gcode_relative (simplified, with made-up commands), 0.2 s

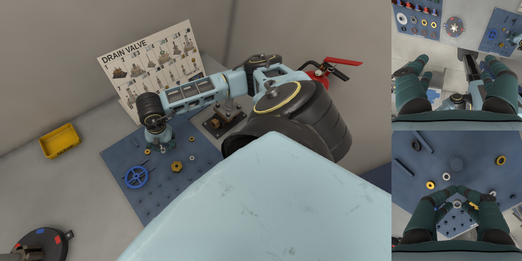R 378 -225 80, 4 -4 -100, -79 -61 -1, 0, tips 19 -6 130, 19 7 130, -19 17 130, -19 -15 130. L 394 241 580, 0 0 -100, 0 -100 0, 100, tips 19 58 131, 19 -58 131, -19 -58 131, -19 58 131. Base. Head -52 58. Camera 96 -54 669, 32 -42 -85, -79 -61 0

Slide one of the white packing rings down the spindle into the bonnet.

T1 G91 G1 X-7.5 Y-25.0 Z31.8
T2 G91 G1 X-0.3 Y-0.2 Z0.1 A0.0 B0.0 C0.0 S99.6
